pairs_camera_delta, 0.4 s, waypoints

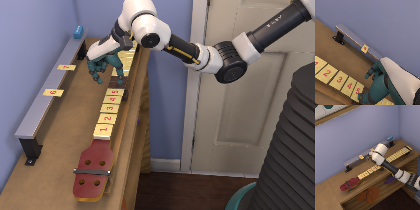R -148 -71 873, 0 75 66, -100 -5 6, 32, tips 14 5 124, 16 60 126, 7 44 74, -10 41 66, -21 39 59. Base. Camera 617, 0 -75 -66

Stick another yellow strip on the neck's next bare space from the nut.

position x=-29 y=+2 z=-29 rotation rx=+2.0 ry=-15.0 rz=+17.0 grip=-16 thumb thumb_x=+1 thumb_y=+20 thumb_z=+0 index index_x=-1 index_y=+4 index_z=-1 middle middle_x=+0 middle_y=+0 middle_z=+1 ring ring_x=+0 ring_y=+0 ring_z=+1 little little_x=+0 little_y=+0 little_z=+0 | base forward=+0 left=+0 turn_left=+0.0
